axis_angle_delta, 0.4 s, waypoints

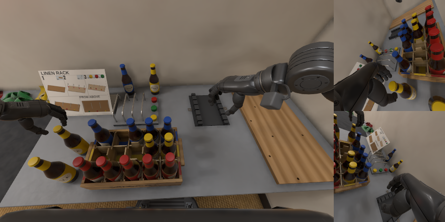R 347 -177 1102, 3 3 -100, 71 70 4, 43, tips 15 18 125, 21 76 125, 3 76 125, -13 76 121, -27 79 109. L 311 406 1030, 0 0 -100, -66 75 0, 43, tips 15 -18 125, 21 -76 125, 4 -76 126, -13 -77 122, -28 -79 110. Base. Head 0 52. Camera 69 1 1434, 62 0 -79, 0 -100 0

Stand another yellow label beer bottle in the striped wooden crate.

right position: 0.0 0.0 0.0; gripper: 4.3; thumb: 0.0 0.1 0.0; index: 0.0 0.0 0.0; middle: 0.0 0.0 0.0; ring: 0.0 0.0 0.0; little: 0.0 -0.1 0.0
left position: 0.1 0.0 -2.4; rotation: -0.24 -0.89 0.38 0.1; thumb: 0.0 0.0 0.0; index: 0.0 0.1 0.0; middle: 0.0 0.0 0.0; ring: 0.0 0.0 0.0; little: 0.0 0.0 0.0
base: 0.0 0.0 0.0
head: -0.1 0.0
